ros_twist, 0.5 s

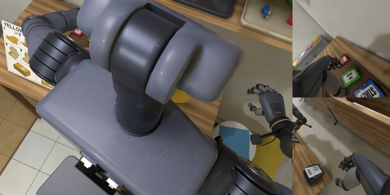R 450 -223 1109, 40 35 -85, 63 57 53, 30, tips 15 24 124, 21 69 125, 4 70 125, -12 70 122, -28 72 109. L 463 547 900, 0 0 -100, 1 -100 0, 71, tips 15 -4 125, 21 -90 125, 4 -90 125, -13 -90 122, -27 -91 109. Base. Camera -58 -62 1812, 36 18 -91, 59 -80 8

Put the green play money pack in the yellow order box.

right_twist: {linear: {x: 0.000, y: 0.000, z: 0.000}, angular: {x: 0.00, y: 0.00, z: 0.00}}
right_gripper: {position: 0.030}
right_thumb: {thumb_x: 0.000, thumb_y: 0.000, thumb_z: 0.000}
right_index: {index_x: 0.000, index_y: 0.000, index_z: 0.000}
right_middle: {middle_x: 0.000, middle_y: 0.000, middle_z: 0.000}
right_ring: {ring_x: 0.000, ring_y: 0.000, ring_z: 0.000}
right_little: {little_x: 0.000, little_y: 0.000, little_z: 0.000}
left_twist: {linear: {x: 0.003, y: 0.014, z: -0.054}, angular: {x: -0.01, y: 0.01, z: 0.04}}
left_gripper: {position: 0.071}
left_thumb: {thumb_x: 0.000, thumb_y: 0.000, thumb_z: 0.000}
left_index: {index_x: 0.000, index_y: 0.000, index_z: 0.000}
left_middle: {middle_x: 0.000, middle_y: 0.000, middle_z: 0.000}
left_ring: {ring_x: 0.000, ring_y: 0.000, ring_z: 0.000}
left_little: {little_x: 0.000, little_y: 0.000, little_z: 0.000}
cmd_vel: {linear: {x: 0.000, y: 0.000}, angular: {z: 0.000}}
